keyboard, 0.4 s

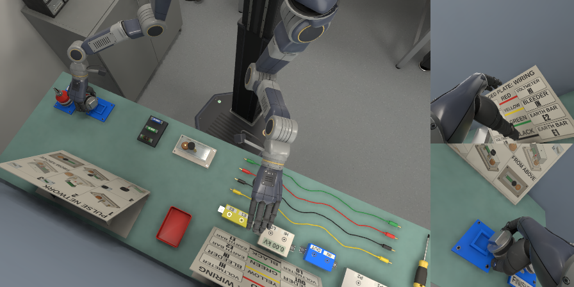R -554 1141 601, 0 100 2, -37 2 -93, 43, tips 15 14 124, 23 72 125, 6 73 125, -10 41 56, -23 42 52. L 96 858 114, -13 87 -48, 22 50 84, 96, tips 15 12 123, 21 -106 124, 4 -106 125, -13 -107 122, -28 -104 102. Base. Camera 1181, -2 94 34, 100 2 0

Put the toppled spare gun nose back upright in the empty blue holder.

R> r2 x15 ring 0 1 0
